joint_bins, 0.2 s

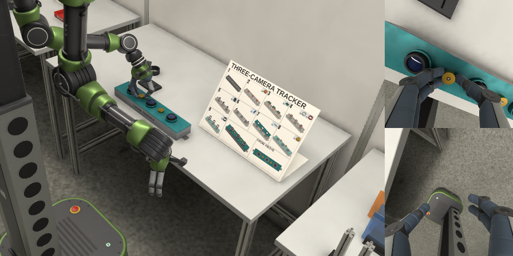R joints 84 -18 103 35 -105 63, 165 -437 102, 0 0 -100, -80 -60 0, 73, tips 0 -46 145, 12 44 147, -12 45 146. L joints -21 3 76 34 -55 119, 469 18 61, 0 1 -100, 37 -93 -1, 18, tips 0 19 145, 12 -17 146, -12 -16 146. Torso joints 816. Base. Camera -489 -1139 1123, 58 51 -63, 71 -70 8

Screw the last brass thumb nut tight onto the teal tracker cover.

128 128 128 128 128 128 147 128 128 128 128 128 128 128 128 128 132 145 107 134 72 53 2 128 121 124 128 133 126 128 133 126 128 128 128 128
